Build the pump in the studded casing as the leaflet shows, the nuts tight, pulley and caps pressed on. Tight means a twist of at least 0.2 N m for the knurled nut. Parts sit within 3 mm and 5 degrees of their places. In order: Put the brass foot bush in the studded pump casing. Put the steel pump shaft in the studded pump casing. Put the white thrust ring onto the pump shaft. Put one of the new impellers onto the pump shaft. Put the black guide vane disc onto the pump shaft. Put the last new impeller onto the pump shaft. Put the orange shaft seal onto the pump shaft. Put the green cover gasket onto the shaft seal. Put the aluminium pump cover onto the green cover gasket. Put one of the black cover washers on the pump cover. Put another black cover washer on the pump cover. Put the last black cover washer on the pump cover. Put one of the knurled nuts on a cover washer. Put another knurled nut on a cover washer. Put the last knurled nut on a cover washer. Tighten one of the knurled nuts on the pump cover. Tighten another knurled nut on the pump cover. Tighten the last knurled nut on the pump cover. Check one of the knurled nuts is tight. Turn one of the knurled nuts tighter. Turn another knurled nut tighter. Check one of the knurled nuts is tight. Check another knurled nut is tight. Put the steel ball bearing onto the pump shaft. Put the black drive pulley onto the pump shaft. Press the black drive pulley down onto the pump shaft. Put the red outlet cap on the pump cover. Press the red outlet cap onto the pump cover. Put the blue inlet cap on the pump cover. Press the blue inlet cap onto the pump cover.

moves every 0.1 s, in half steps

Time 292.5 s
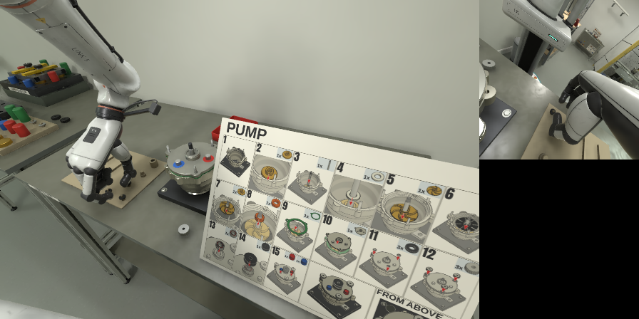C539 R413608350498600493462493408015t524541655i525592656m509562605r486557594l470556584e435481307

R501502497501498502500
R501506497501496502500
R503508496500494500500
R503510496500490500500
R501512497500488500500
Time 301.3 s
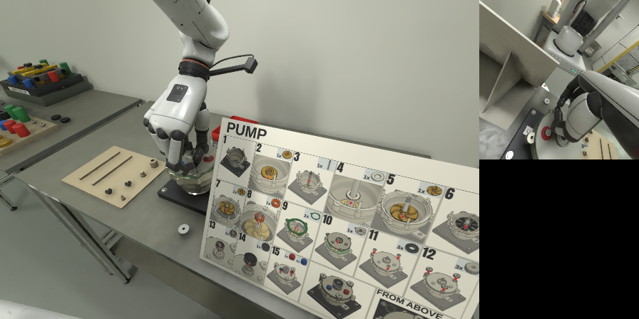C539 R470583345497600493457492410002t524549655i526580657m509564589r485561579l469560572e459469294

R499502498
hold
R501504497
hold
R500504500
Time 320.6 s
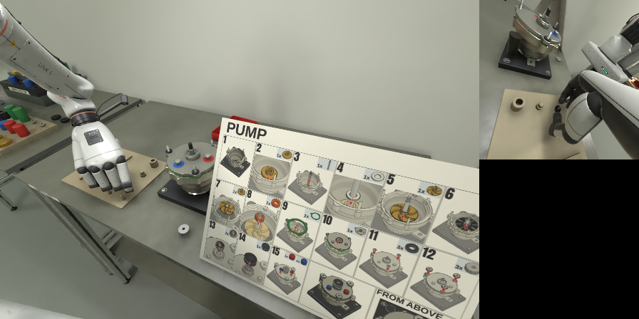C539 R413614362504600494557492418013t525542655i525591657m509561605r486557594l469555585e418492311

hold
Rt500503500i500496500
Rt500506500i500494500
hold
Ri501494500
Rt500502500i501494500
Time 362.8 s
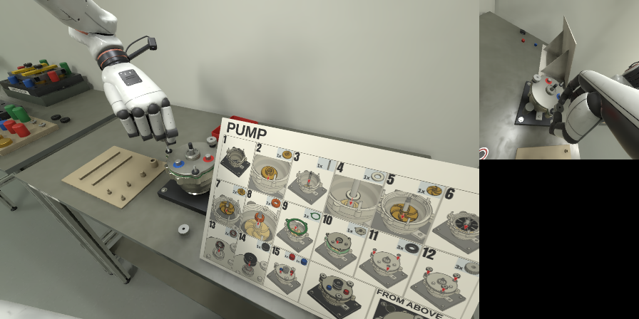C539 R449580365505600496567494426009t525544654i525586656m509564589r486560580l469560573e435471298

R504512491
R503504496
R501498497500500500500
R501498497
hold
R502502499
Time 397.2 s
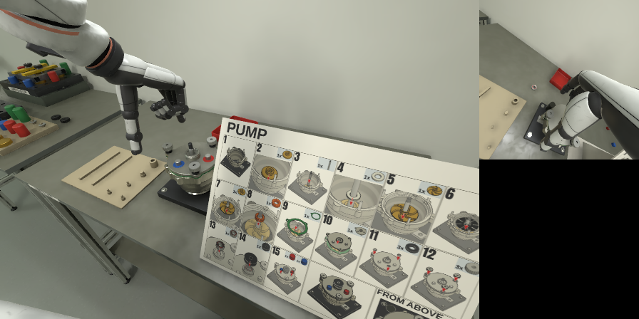C539 R450570365501600501547499588090t522490677i522640678m509561605r486557594l470556585e444450247

R502502499t500512500i500495500
R502504499t499511500i499492500
R502504499t499510500i499489500
R502506499t500511500i500489500
R503506501t500510500i500489500
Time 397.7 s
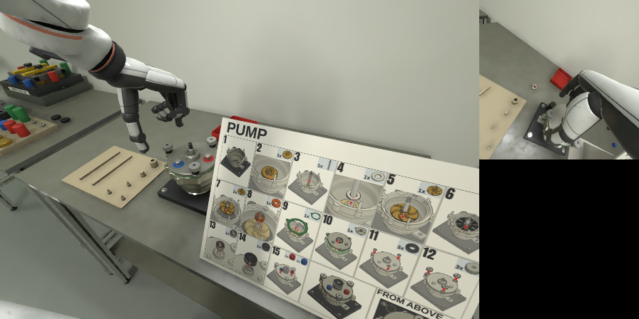C539 R451572366501600501547499588065t521507677i521625678m509561605r486557594l470556585e444450248

R503508501t500509500i500489500
R502508499t500509500i500489500
R504510498t500509500i500489500
R502512499t500509500i500489500
R501518497t500509500i500488500
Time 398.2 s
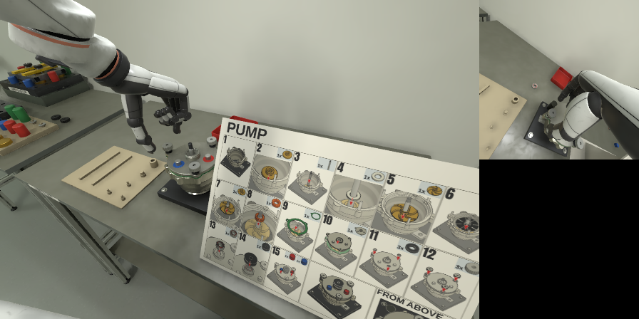C539 R451575366501600501547499588043t521521677i521608678m509561605r486557594l470556585e444451250

R501520497t500509500i500487500
R499522498t500510500i500494500
R499520498t500511500i500494500
R502516499t500502499i500495499
R502510499t500501500i500498500
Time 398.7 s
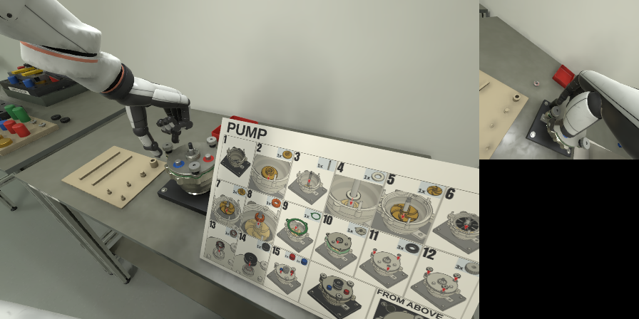C539 R451581366501600501547499588025t521533677i522596678m509561605r486557594l470556585e444451254

R501506497t500503500i500498500
R501502497t501508499i501494499m500500499r500500499l500500499
Rt500501500i499499500m499500500
Rt500501500i499500500m499501501r499500500l500499500
Rr500500501l500500501
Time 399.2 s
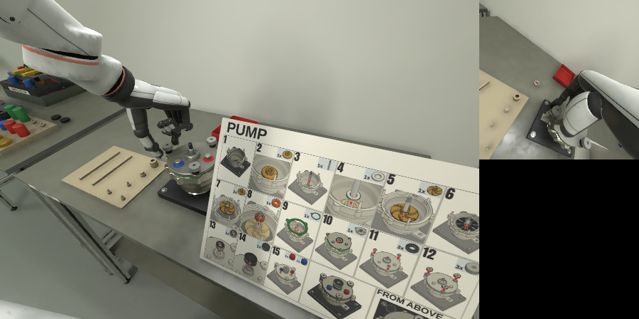C539 R451581366501600501547499588022t521536677i521595678m509562605r486557593l470555584e444451255

Rt500503500i500496500
R499500498t500505500i500495500
Rt500506500i500494500
Rt500505500i500494500
R501500497500504500500t500504500i501494500
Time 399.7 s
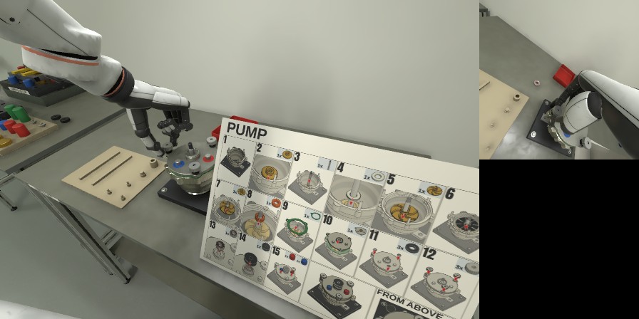C539 R451581366501600501547499588012t522543677i522589679m509562605r486557594l470556585e444451255

R501500497500514500500t500504500i501494500
R501498497500524500500t500504500i500499499
R501500497500538500500t500501500i500496499
R501500497500548500500t501510497i501487496m500500498r500500498l500500498
R500500500500550500500t502519494i503477493m500499495r500500496l501500496
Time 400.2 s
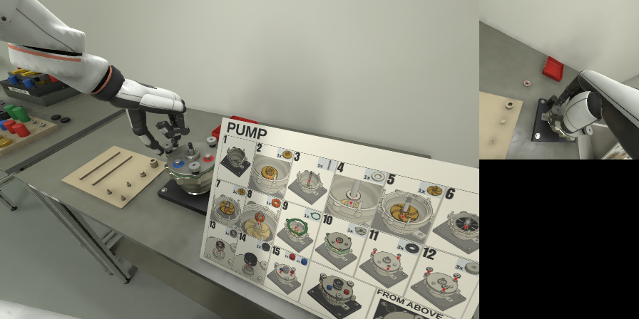C539 R451581365501600501574499568009t521545677i522587679m508562605r486557593l470556584e442452259

R501500497500550500500t503525491i505472490r500500496
R501498497497550499500m500500495r500500496l501501496
R501498497497550499500t503524492i504474491m500500495r500500496l501501496
R499498498498550501500r500500496
R499498498500550500500m501500496r500501496l500501497
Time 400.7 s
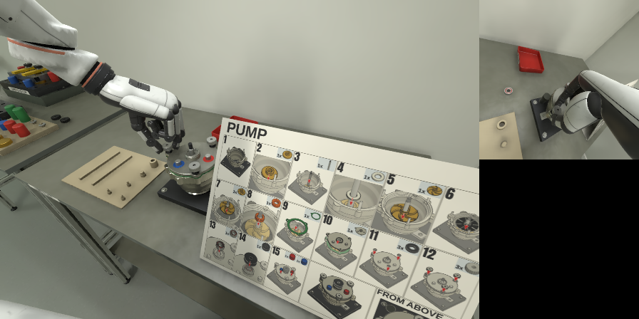C539 R451581365501600501597499526008t521546676i523586679m509562597r486557587l471557578e438455270

R499500498498550501500m501500496r500501496l500501497
R499500498498550501500
R499498498498550501500t504524492m500500496r500501496l500501497
R500498500498552501500m500500496l500501497
R500500500498550501500
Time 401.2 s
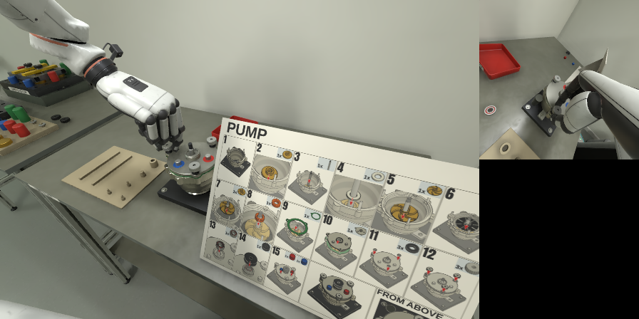C539 R450582365502600500597498477008t521546676i523586679m510562591r486558581l470559573e435461282

R500500500498548501500m500501497r499502498l500501498
R499498498498550501500
R502498499501550502500
R502500499501550502500r499502499
R499498498499550503500
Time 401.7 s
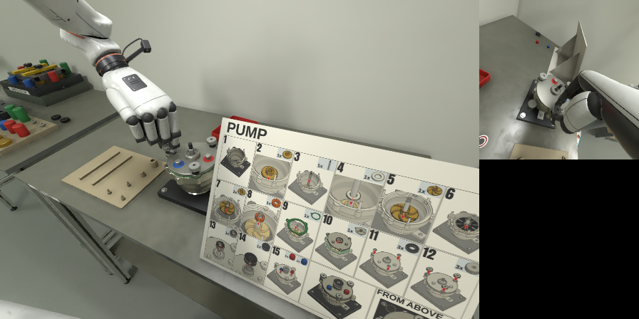C539 R450582365502600499575498434008t522546676i523586679m510563589r485560579l469559572e436467293

R500498500499550503500
R500498500501550502500
R502498499501550502500
R502498499501550502500
R502498499501550502500
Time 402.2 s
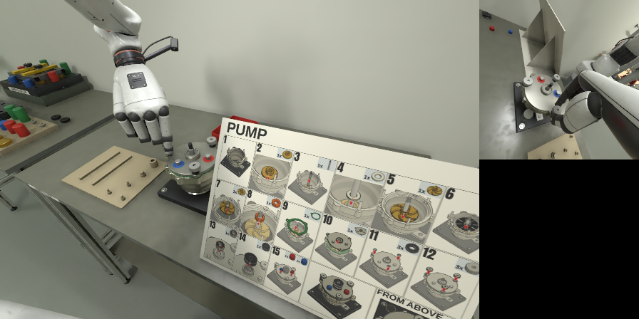C539 R449582365501600499536498407008t522546676i523586679m510563589r485561579l469559572e440474301

R501498497501550502500
R502498499501550502500
R502498499501550502500
R502498499501550502500
R502498499501548502500
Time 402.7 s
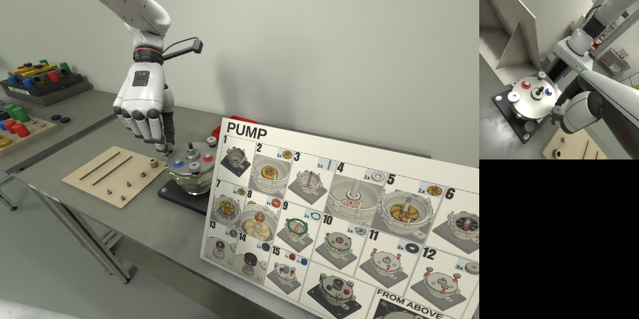C539 R449582366501600498488498401008t522546676i523586679m510563589r485561579l469559572e446477305

R501498497501550502500
R501498497503550501500
R503498496503550501500
R501498497502546504500
R502498499502536504500
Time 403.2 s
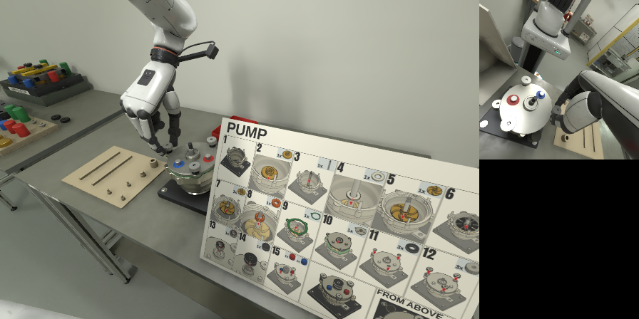C539 R449582366500600498445498417008t522546676i523586679m510563589r485561579l469559572e452476303

R502498499503524501500
R501498497503512501500
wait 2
Rt501516495i502483494
Rt500504499i500496499
Rt500499500i500501500l500500501
Rt500499500i500501500l500500501
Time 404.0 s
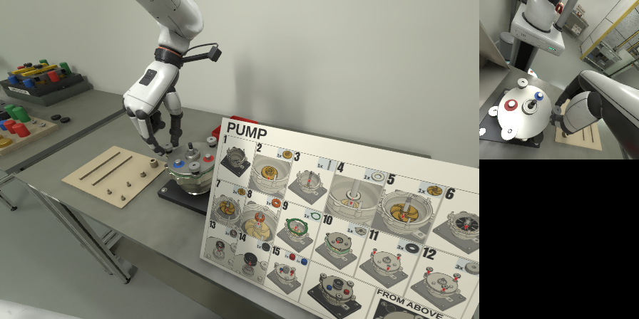C539 R449582366499600499438499422011t522544677i522588679m510563589r485561579l469559572e454475302

Rt500498500i500502500l501500500
Rt500498500i500502500l501500500
Rt500493500i499508499m500500503r500499502l501499502
Rm500496506r500500505l501496504
Rt500497500i499505499m499498510r500499506l500498506
Rm499499506r501495507l501497506
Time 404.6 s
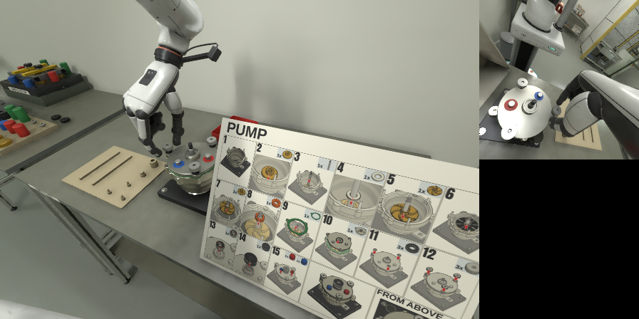C539 R449582366499600499438499422020t522537677i522596678m509560595r485560584l469556576e453475302

R501498497500496500500i500499500m499501507r501496506l501499508
R501498497500484500500m500501507r500499506
R502498499500470500500r500501505l501500503
R499498498500454500500t499500500m500500503r500500503l500500502
R499500498499442498500m500501502r500500502
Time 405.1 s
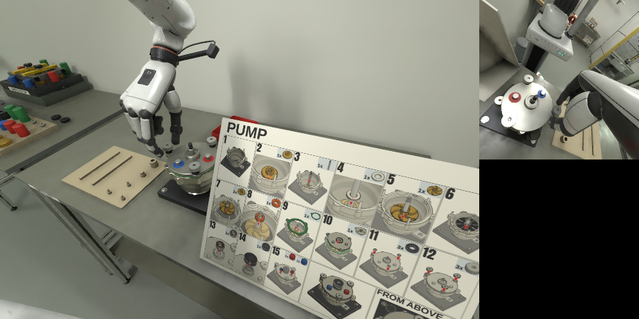C539 R449581366499600499457499410020t522538677i522596678m509561604r486557593l470555584e451476303

R499500498499438498500l500500501
R499500498499438498500
R501500497499436498500
R501500497499438498500
R501500497499438498500
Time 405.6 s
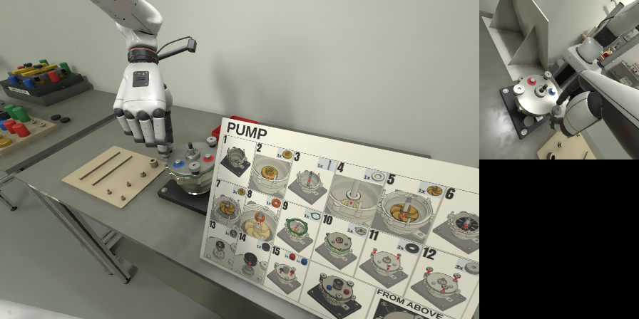C539 R449582366499600499515499401020t521538676i522596678m509562605r486557594l469555585e443476303

R501498497501438497500
R499498498501438497500
R500498496499438498500
R501498497499438498500
R501496497501438497500
